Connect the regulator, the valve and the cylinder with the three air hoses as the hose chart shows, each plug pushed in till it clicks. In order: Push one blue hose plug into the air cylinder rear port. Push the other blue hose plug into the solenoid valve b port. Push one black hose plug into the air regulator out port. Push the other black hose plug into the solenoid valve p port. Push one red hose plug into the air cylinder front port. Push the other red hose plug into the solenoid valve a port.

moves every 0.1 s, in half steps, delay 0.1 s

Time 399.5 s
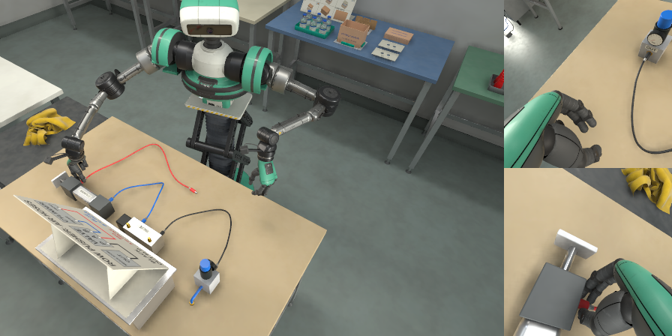C548 R326787478522593471431536563013t513534624i525562626m506563626r490543556l478541551e354719558 L515748444460590515453466581025t515473625i524433626m506433626r490460566l479460559e585698516

Rt502495500i499504499r500499504l500499503
Ri499501500m501500500r500499503l501499505
R501496503t501498501m500498501r500497504l501499504
R500476509r500498504l501499504
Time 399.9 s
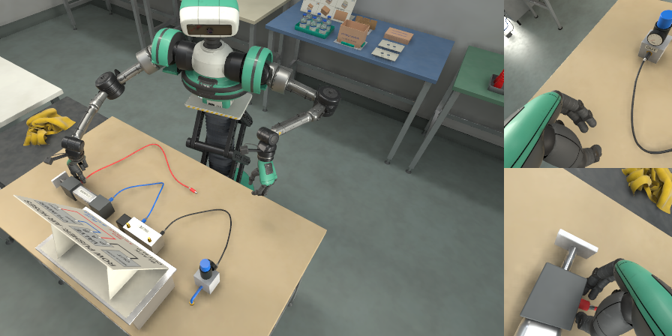C548 R327787478522593471431536563024t514528624i524567626m506568625r490542561l478540556e354718558 L514748444460590515453466582025t515473625i524433626m506433626r490460566l479460559e585698516

R501454518l500500502
R509436533r500500502
R527432547500496500500r500500502l500500501e470466561
R561450540498478504500
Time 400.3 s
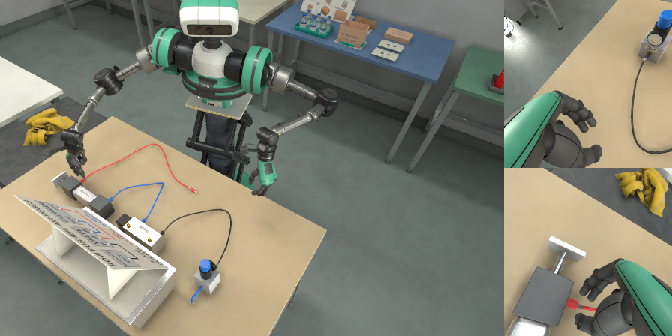C548 R328776484521593471430535562024t514527625i524566626m506566626r490540564l478539559e348713568 L514748444460590515453466581025t515473625i524433626m506433626r490460566l479460559e585698516

R595474523498462505500
R612494504499454508500
R618506492498448510500
R620510486496446509500
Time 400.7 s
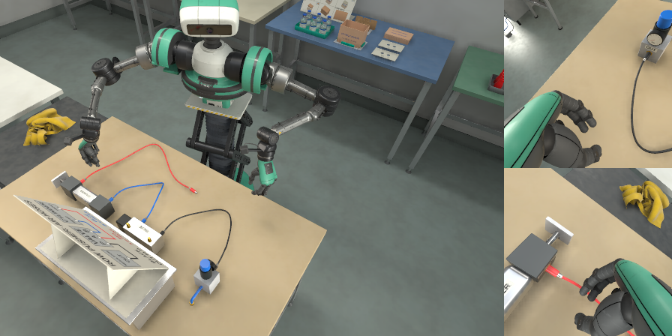C548 R348771488523594476414531539024t514527625i524566626m506566626r490540566l478539560e347712574 L515748444460590515453466582025t515473625i524433626m506433626r490460566l479460559e585698516

R619510488496446509500
R619510490494446508500e508514482
R617510489494446508500
R617508489492448507500
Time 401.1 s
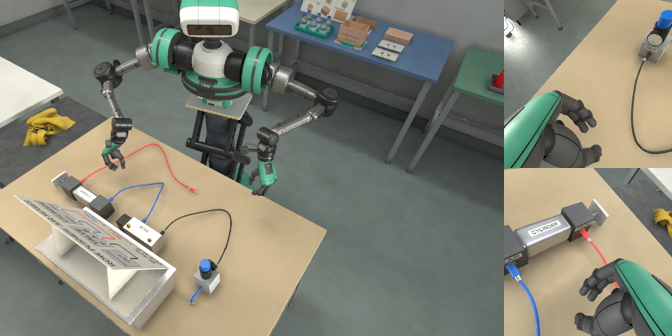C548 R374773486524595482403525500024t514527625i524566626m506566626r490540566l478539560e349716570 L514748444460590515453466582025t515473625i524433626m506433626r490460566l479460559e585698516

R617510489490448507500
R617510489490448507500
R617510489489446504500e521522468
R617510489488446503500e522520466
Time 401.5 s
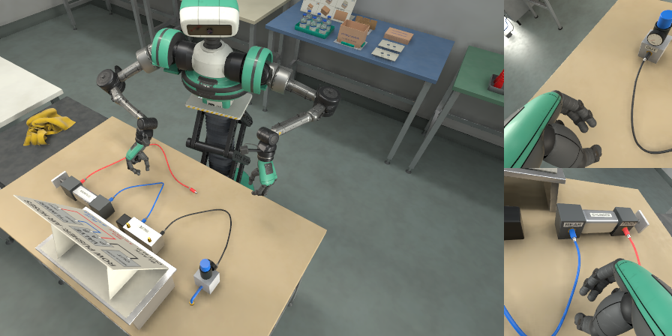C548 R400776485525596485410518460024t514527625i524566626m506566626r490540566l478539560e354722564 L514748444460590515453466582025t515473625i524433626m506433626r490460566l479460559e585698516

R615508488488448503500e527524464
R614508490489450504500e528524462
R605508490489452504500
R584508494490460502500
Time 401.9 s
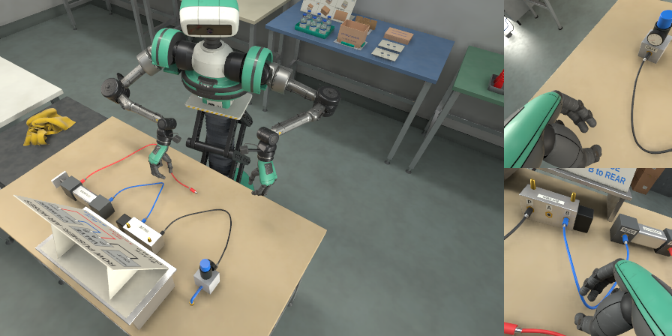C548 R426778483527595488432510427024t514527625i524566626m506566626r490540566l478539560e360728555 L514748444460590515453466582025t515473625i524433626m506433626r490460566l479460559e585698516

R559504496493472501500
R531502499496486500500
hold
hold
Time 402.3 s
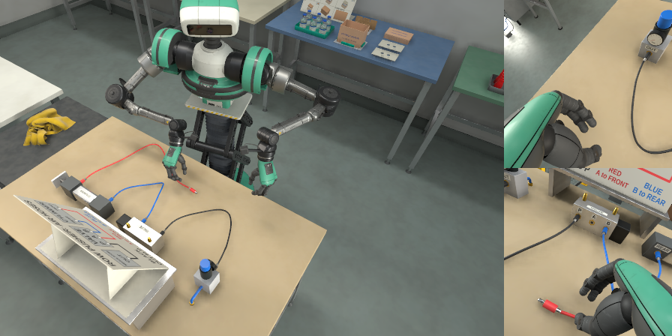C548 R437779482528595489446506416024t514527625i524566626m506566626r490540566l478539560e363730553 L514748444460590515453466582025t515473625i524433626m506433626r490460566l479460559e585698516

hold
hold
R512512492502502505500
R524526485505504513500
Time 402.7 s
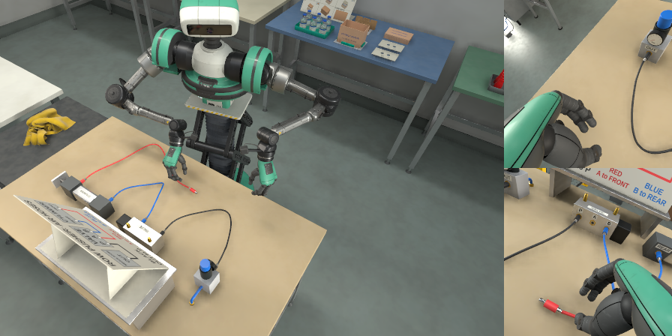C548 R437779482528595488445506416024t514527625i524566626m506566626r490540566l478539560e364730552 L514748444460590515453466582025t515473625i524433626m506433626r490460566l479460559e585698516

R535536481507508519500e557522447
R540542479506508520500e566522446
R534542482505506518500e560520459
R523540488503504512500e544516476
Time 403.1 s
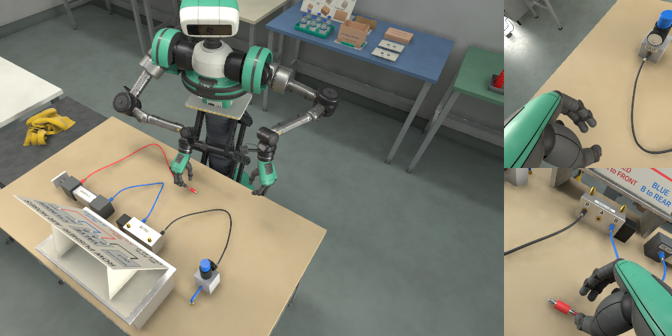C548 R444788478514599492441502419024t514527625i524566626m506566626r490540566l478539560e378735542 L515748444460590515453466581025t515473625i524433626m506433626r490460566l479460559e585698516

R511534496
R502528501
R500520500500500500500
R500514500t501504500i500495500m500496500
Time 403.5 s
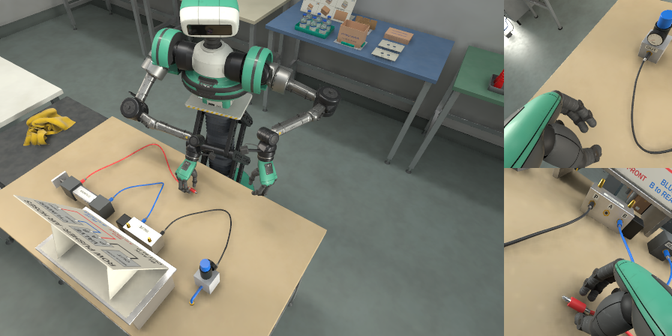C548 R446795477510599493440500420024t514527625i524566626m506566626r490540566l478539560e381737541 L514748444460590515453466582025t515473625i524433626m506433626r490460566l479460559e585698516

R500508500t501506500i500493500m500494500
Rt500506500i500493499
Rt500505499i500493499m500496500
Rt500501500i500497500m500496501
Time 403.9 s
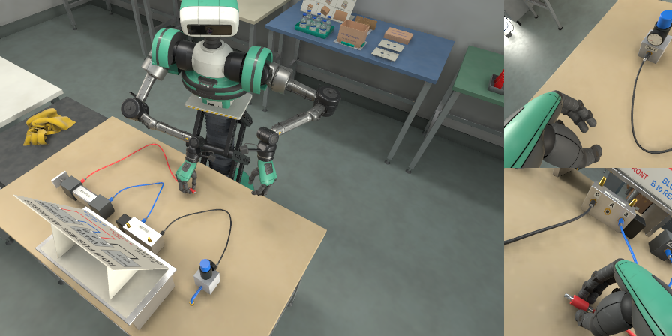C548 R446795476510599492440500420013t515532625i524560626m506561625r490540566l478539560e381737541 L514748444460590515453466582025t515473625i524433626m506433626r490460566l479460559e585698516

Ri500499500m500496501
Rm500499501
Rt501510497i499494498m500499499l501500499
Rt502519494i498490497m500495497r500500497l501500497
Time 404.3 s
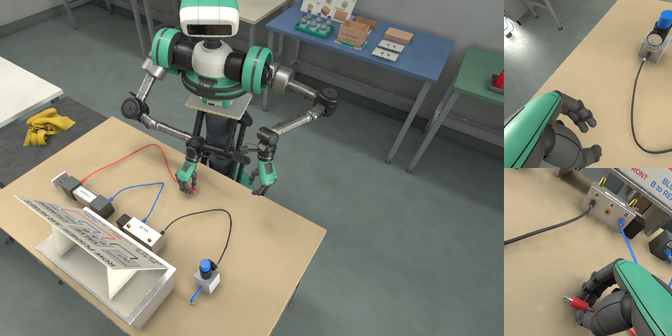C548 R446795476510599492440500420011t515532625i524559626m506558625r490540566l478539560e381737541 L514748444460590515453466582025t515473625i524433626m506433626r490460566l479460559e585698516

Rt503524490i497487495m500491495
R501502503t503523491r500500497l501500497
R501490503i498487495r500500497l501500497
R499474502
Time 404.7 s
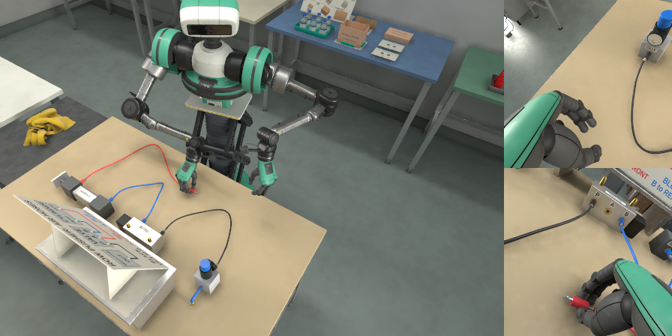C548 R446796477510599493440500420008t515535624i523558626m507558624r490540562l479539556e381737541 L514748444460590515453466582025t515473625i524433626m506433626r490460566l479460559e585698516

R490454502500504500500r500500497l500500498
R478444505500512500500r500501497l500500498e482482496
R447452511503526499500e473484507
R416468517503540499500r500501498l500501498e464492526
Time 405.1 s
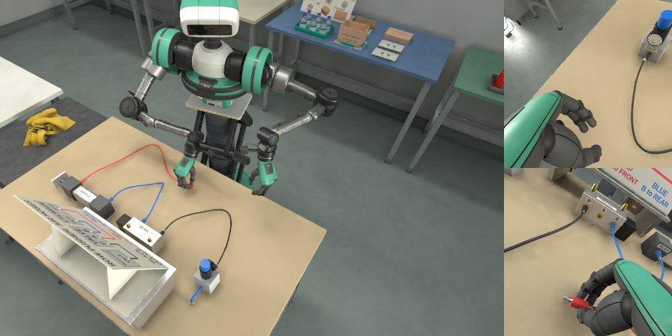C548 R442786478510599492435500424008t514535624i525557626m507558624r490540558l479539553e377734541 L515748444460590515453466582025t515473625i524433626m506433626r490460566l479460559e585698516

R400480523503548499500e463494534
R397484524503550499500e462494536
R397486524504552500500m499491496r499501499l500501499e467492535
R397488524504552500500e468492536
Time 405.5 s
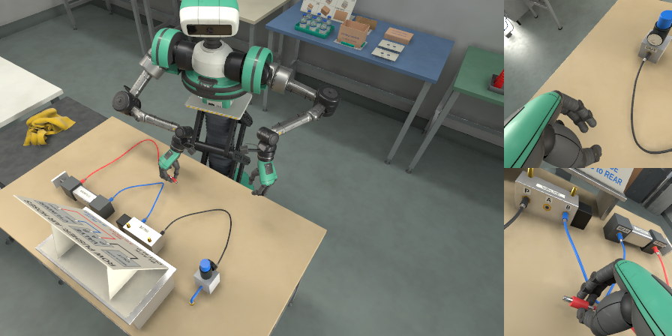C548 R421781482508599491412503452008t514535624i525557626m507558624r490541557l479540552e369733549 L514748444460590515453466582025t515473625i524433626m506433626r490460566l479460559e585698516

R395488523503550499500e468490536
R395494523503550499500r500502499l500501500e470490537
R395496523503552499500e474490534
R395498523503552499500e476488533
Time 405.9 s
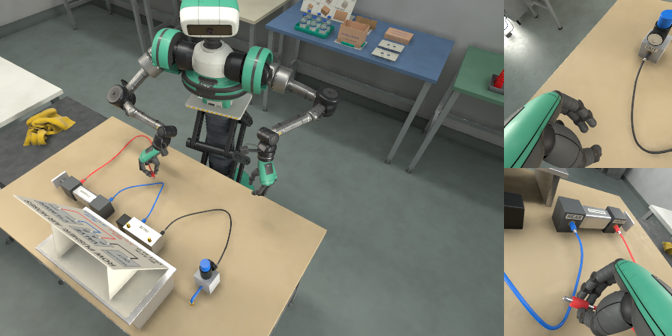C548 R398779486506599490401505489008t514535624i525557626m507558624r490542556l478542551e362731558 L514748444460590515453466581025t515473625i524433626m506433626r490460566l479460559e585698516

R397504524503550499500e479488532
R395504523503550499500
R397508524503550499500
R397508524503550499500
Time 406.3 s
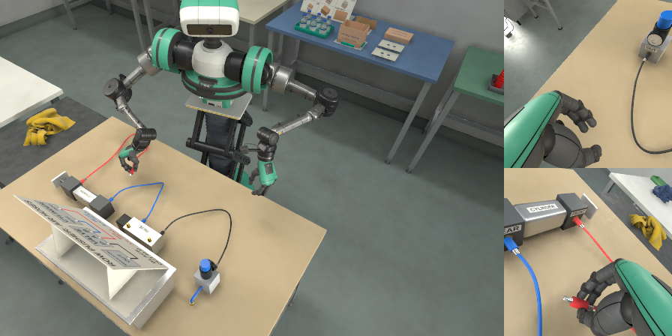C548 R374780491504599490404506527008t514535624i525557626m507558624r490543556l478542551e357728565 L514748444460590515453466582025t515473625i524433626m506433626r490460566l479460559e585698516

R400510523501550498500
R405508521501546498500e488488512
R425506517500536500500e490488507
R447504511500526500500
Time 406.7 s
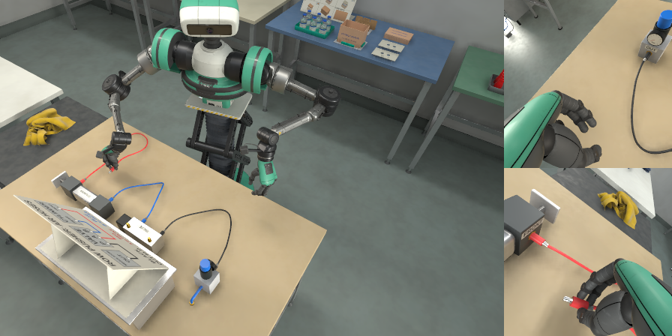C548 R353782495502599490420507559008t514535624i525557626m507558624r490543556l478542551e355726568 L514748444460590515453466581025t515473625i524433626m506433626r490460566l479460559e585698516

R473502507502514501500
hold
R500498500500500500500
hold
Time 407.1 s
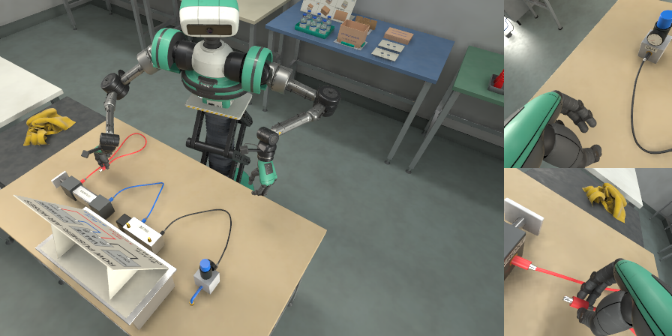C548 R348782497501599490426507566008t514535624i525557626m507558624r490543556l478542551e355726568 L514748444460590515453466582025t515473625i524433626m506433626r490460566l479460559e585698516

hold
B501505500
B503513500
B505523500
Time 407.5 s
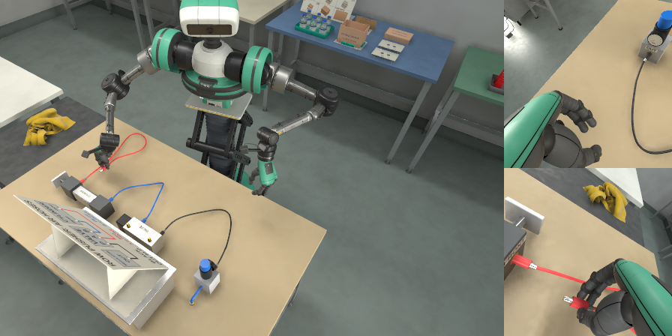C548 R349783496502599490426508566008t514535624i525557626m507558624r490543556l478542551e357726566 L516747443461591515453466582025t515473625i524433626m506433626r490460566l479460559e588698514

B508532500
B510540499
B511547499
B512553500
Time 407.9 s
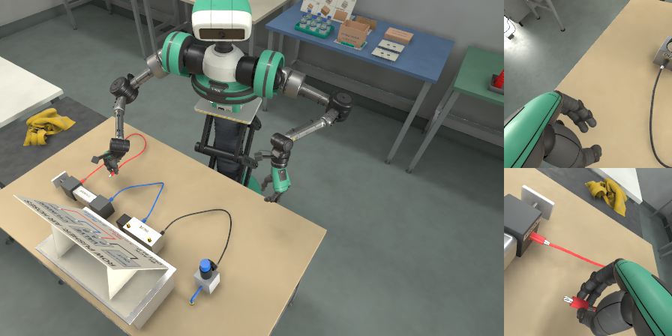C548 R365783486501599490426508566008t514535624i525557626m507558624r490543556l478542551e372726558 L531748433460590515453466582025t515473625i524433626m506433626r490460566l479460559e602698505

B514558500
B515562499
B515564499
B515565500
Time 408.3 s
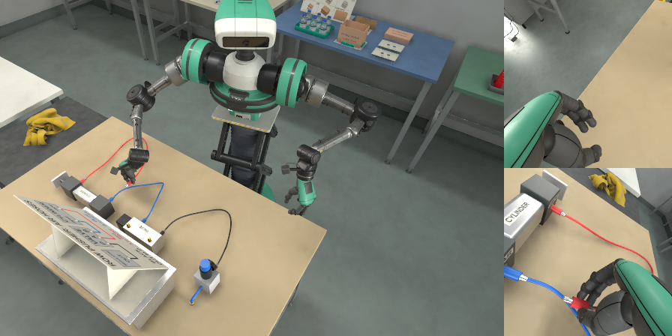C548 R388782472501599490426508566008t514535624i525557626m507558624r490543556l478542551e395726543 L554748419460590515454466582025t515473625i524433626m506433626r490460566l479460559e626698491

B515564500
B514562499
B513558499
B513553499
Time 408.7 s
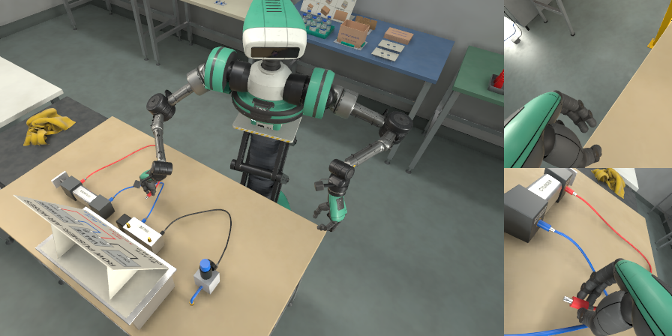C548 R412782458501599490426507567008t514535624i525557626m507558624r490543556l478542551e419726529 L578748404460590516454466582025t515473625i524433626m506433626r490460566l479460559e649698476

B511547500
B509539500
B507531500
B505522500
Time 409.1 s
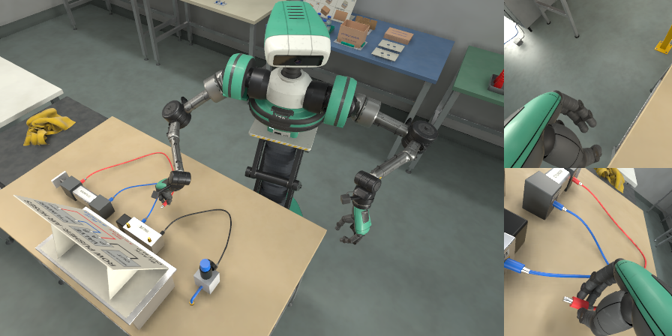C548 R428782448501600490426507567008t514535624i525557626m507558624r490543556l478542551e434726520 L594748395460590516454465582025t515473625i524433626m506433626r490460566l479460559e665698466

B503513500
hold
hold
hold
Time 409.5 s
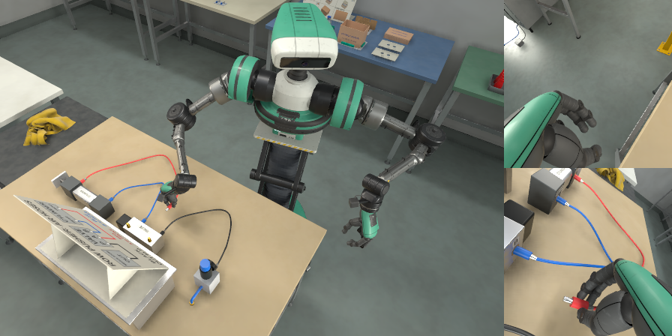C548 R430782447501599490426507567008t514535624i525557626m507558624r490543556l478542551e437726518 L596748393460590516454466582025t515473625i524433626m506433626r490460566l479460559e668698465

hold
hold
hold
hold
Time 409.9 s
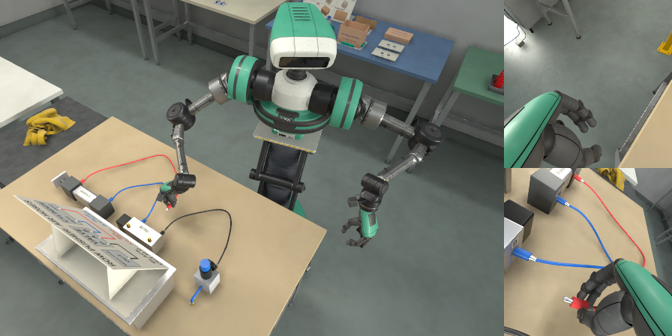C548 R430782447501599490426507567007t514535624i525557626m507558624r490543556l478542551e437726518 L597748393460590516454466582025t515473625i524433626m506433626r490460566l479460559e668698465

hold
hold
hold
hold
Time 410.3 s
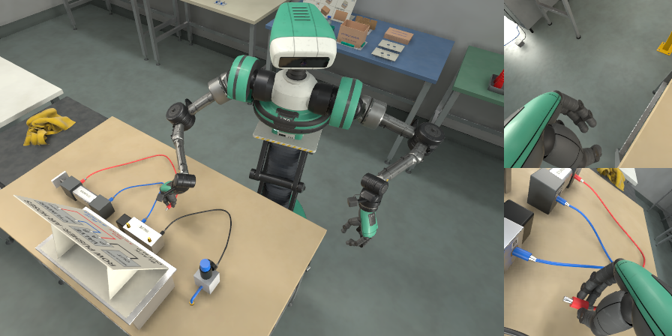C548 R430782447501599490426508567007t514535624i525557626m507558624r490543556l478542551e437726518 L596748393460590515454466582025t515473625i524433626m506433626r490460566l479460559e667698465

hold
hold
hold
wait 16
R489506482
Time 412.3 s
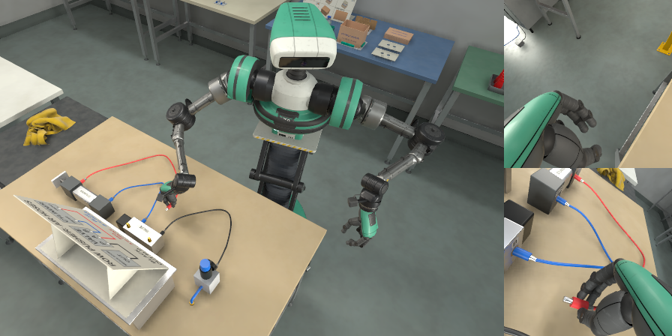C548 R430782447501599490426508567007t514535624i525557626m507558624r490543556l478542551e437726518 L596748393460590515454466582025t515473625i524433626m506433626r490460566l479460559e667698465

R476512461500502500500
R469514447499504502500
R466516443
R468512448499502502500
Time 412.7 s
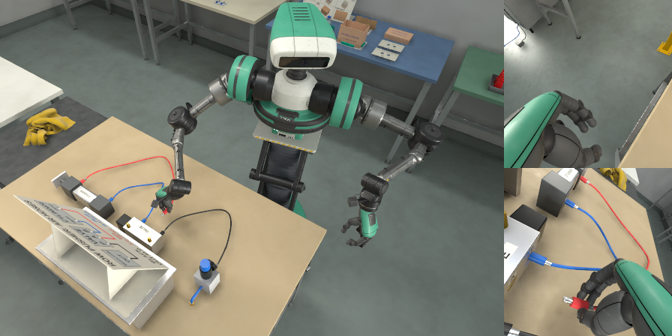C548 R425785438501599490427507568007t514535624i525557626m507558624r490543556l478542551e441727508 L596748393460590515454466582025t515473625i524433626m506433626r490460566l479460559e667698465

R472506455
R475502463
R478498470
R486498478
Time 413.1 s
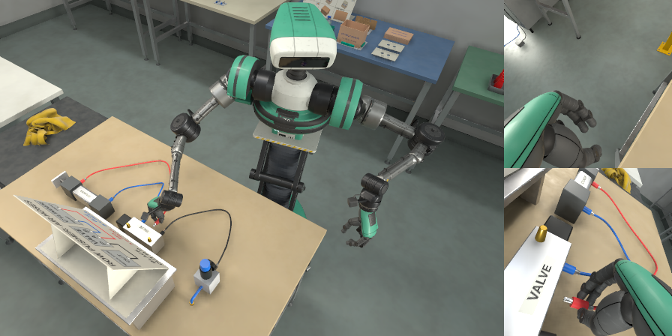C548 R419787428500599490428507569007t514535624i525557626m507558624r490543556l478542551e445726499 L596748393460590515454466582025t515473625i524433626m506433626r490460566l479460559e667698465

R491500485
R493500490
R494498493
R494498493
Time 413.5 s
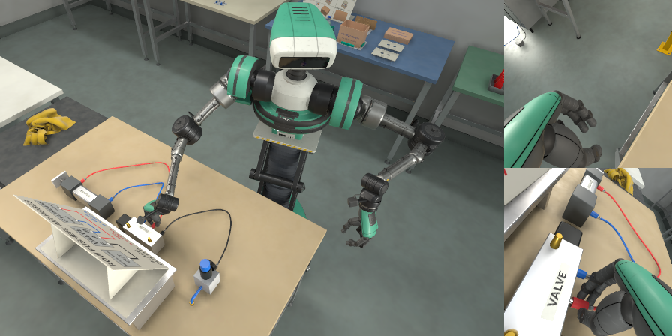C548 R417787425500599490427507568007t514535624i525557626m507558624r490543556l478542551e447725496 L596748393460590515454466582025t515473625i524433626m506433626r490460566l479460559e667698465

R496498494
R498498495
hold
hold
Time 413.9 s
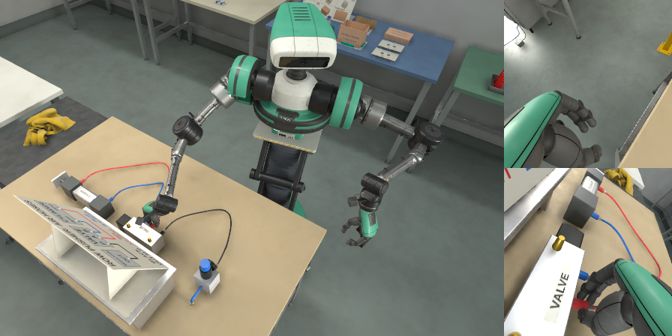C548 R417787425500600490427507569007t513535624i525557626m507559625r490543556l478542551e447725495 L596748393460590515454466582025t515473625i524433626m506433626r490460566l479460559e667698465

R500498491
R499498488
R499498488
hold
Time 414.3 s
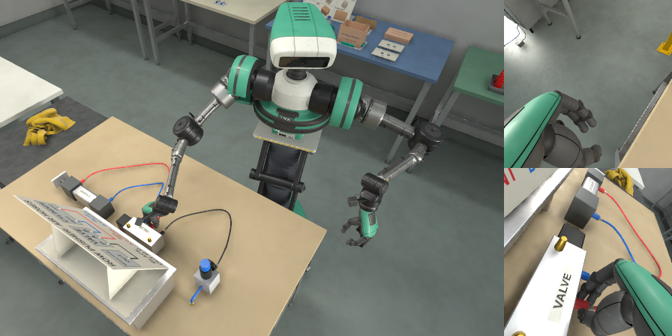C548 R416787424500600490428507569007t513535624i525557626m507558624r490543556l478542551e448725494 L596748393460590515454466582025t515473625i524433626m506433626r490460566l479460559e667698465

hold
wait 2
R499500487
R499500482
R500500480
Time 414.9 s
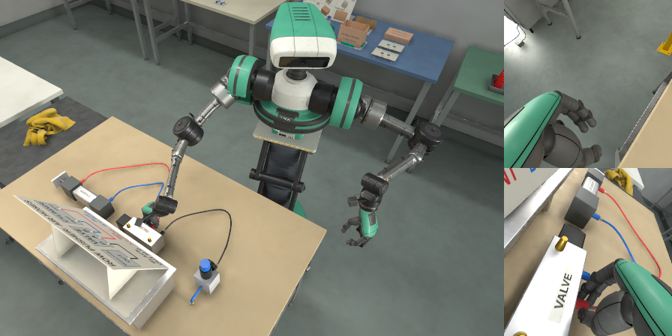C548 R416787424500600491428507569007t513535624i525557626m506559625r490543556l478542551e449725493 L596748394460590515454466582025t515473625i524433626m506433626r490460566l479460559e667698465

R499498478
R497498477
R497496477
hold
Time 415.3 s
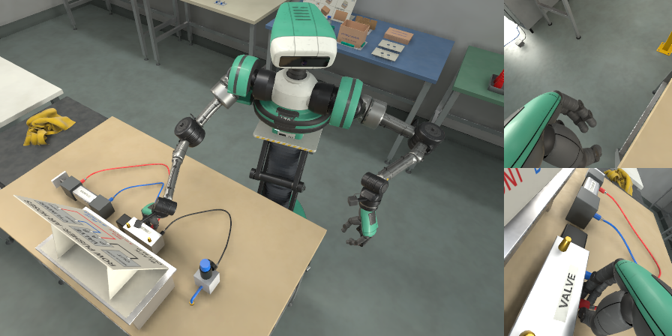C548 R416787422500600491428506569007t513537623i525559626m506560625r490543556l478542551e450724491 L596748394460590515454466582025t515473625i524433626m506433626r490460566l479460559e667698465

R499494482497498501500
R500492480
R502492477
R500490476
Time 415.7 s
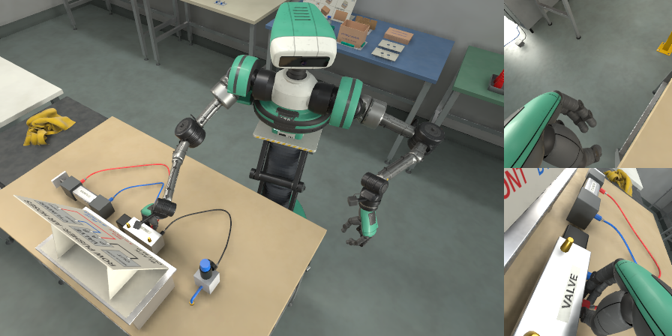C548 R416787422500600491428506569007t512538623i525559626m506561625r490543556l478542551e451724490 L596748394460590515454466582025t515473625i524433626m506433626r490460566l479460559e667698465

hold
R496492480
R495496482
R495496482
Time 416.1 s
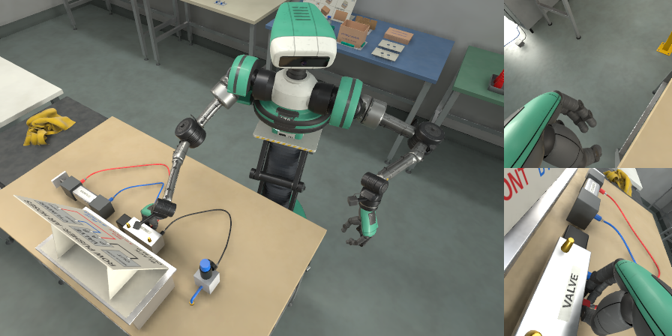C548 R416787422500600492428506569007t512539623i525560626m506562626r490543556l478542551e451724490 L596748394460590515454466582025t515473625i524433626m506433626r490460566l479460559e667698465

hold
hold
R498496486
R497496492
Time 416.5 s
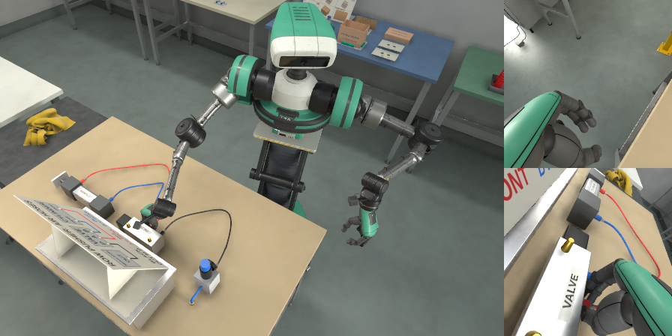C548 R416787422500600491428506569007t512539623i525560626m506562626r490543556l478542551e450724490 L597748394460590515454466582025t515473625i524433626m506433626r490460566l479460559e667698465

R497496497
R500498500t503514495i497489496m500490496
R500498500t501505499i499496499m500497499
Rt499500500i500501500m500501500
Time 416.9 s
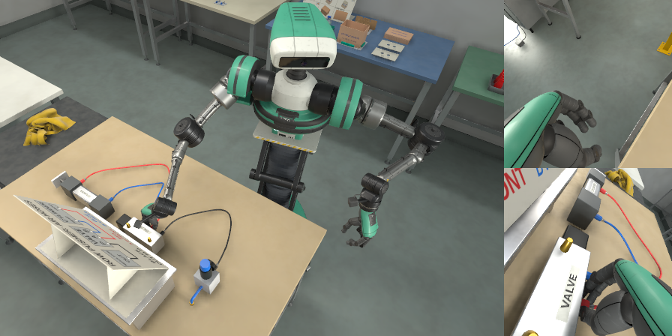C548 R416787422500600490428507569008t513537623i525560626m506561626r490543556l478542551e449724492 L596748393460590515454466582025t515473625i524433626m506433626r490460566l479460559e667698465

Rt500500499i500502500m500502500
Rt500499500i500502500m500502500
Rt500498500i500502500m500502500
Rt500494500i500506499m500505499r500499501l500499501
Rt501493500i499505499r500499502l500500503
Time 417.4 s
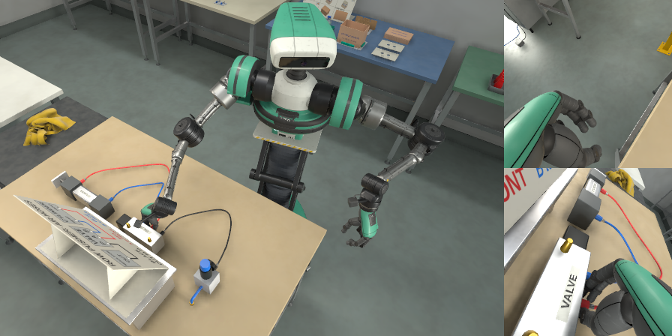C548 R416787422500599490427507568013t512535623i525563626m506565626r490543556l478542551e449724492 L596748393460590515454466582025t515473625i524433626m506433626r490460566l479460559e667698465

Rt502494501i499503500m500502500r500498506l500499504
Ri499500500m500498500r500499504l501498506
R499496502t501498501m500498500
R500480504r500498503l500500502
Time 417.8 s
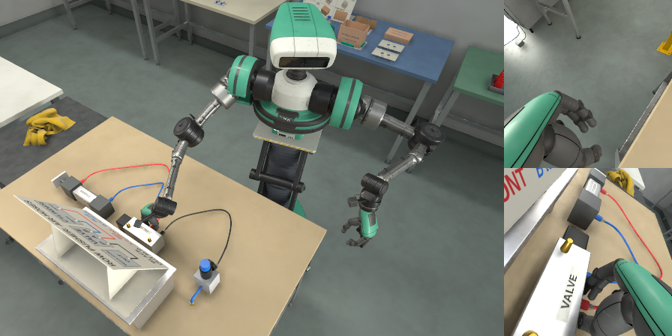C548 R416786422500599490427507568023t514528624i524567626m506567625r490541561l478540557e449724493 L596748393460590515454466582025t515473625i524433626m506433626r490460566l479460559e667698465

R505460509t501497500i500502500m500502500r500498503l500500502e480486515
R512446521m500503500r500499503
R520436533498500499500m500502500
R528434545493496497500t500495500i500505500m500505500r500501501l501499501
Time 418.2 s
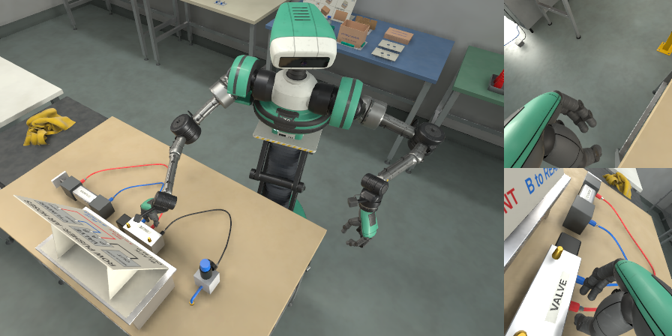C548 R418777425499599489427507568028t515525624i524568626m506569625r490539564l478540559e443722499 L596748393460590516454466582025t515473625i524433626m506433626r490460566l479460559e667698465

R531432553485492495500t500498500i500502500m500502500r500501501
R528436554473486492500t500493500i500507500m500506500r500501501
R524440550466482489500t500498500i500502500m500501500
R520452539472484490500t500493500i500506500m500506500
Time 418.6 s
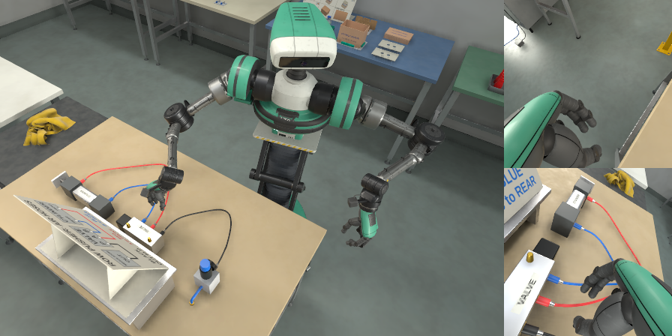C548 R424763436504596474423520560038t515520624i524574626m506573625r490540566l479539560e433719520 L596748393460590516454466582025t515473625i524433626m506433626r490460566l479460559e667698465

R515466524479488493500i500505500m500506500e478468563
R508484510489494495500t500495500m500505500e487478534
hold
hold
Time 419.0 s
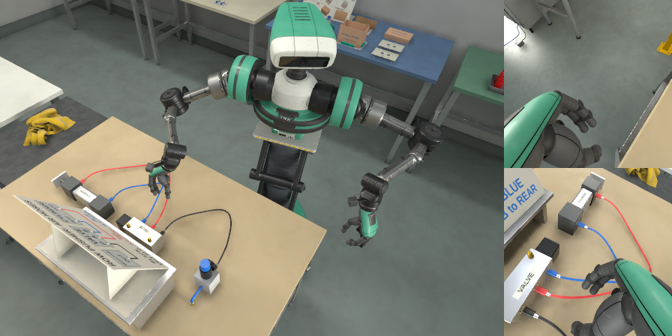C548 R427757440511592462420531551049t515515624i524579626m506579626r490540566l479539560e430715529 L596748393460590515454466582025t515473625i524433626m506433626r490460566l479460559e667698465

R498498499
hold
hold
hold
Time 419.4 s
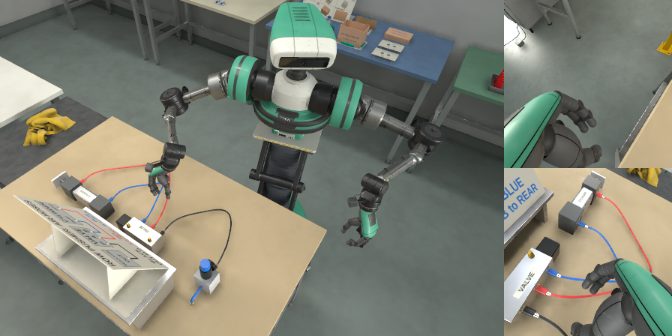C548 R426757440511592462420531551050t515514624i524579626m506579626r490540566l479539560e430715528 L596748393460590515454466582025t515473625i524433626m506433626r490460566l479460559e667698465

hold
hold
hold
hold
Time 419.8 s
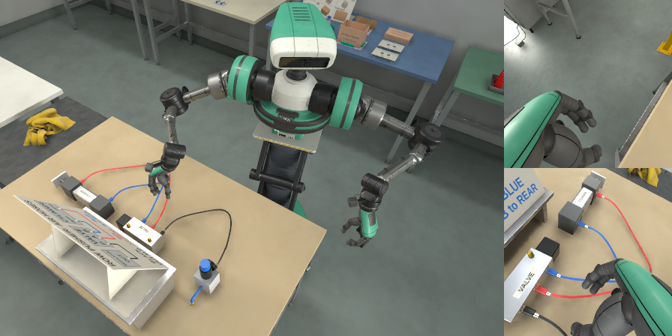C548 R426757440511592462420531551050t515514624i524579626m506579626r490540566l479539560e430715528 L596748393460590515454466582025t515473625i524433626m506433626r490460566l479460559e667698465

hold
hold
hold
hold
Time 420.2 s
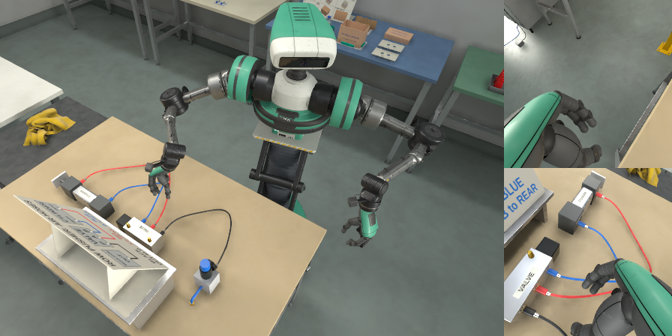C548 R426757440511592462420531551050t515514624i524579626m506579626r490540566l479539560e430715528 L596748393460590515454466582025t515473625i524433626m506433626r490460566l479460559e667698465

done
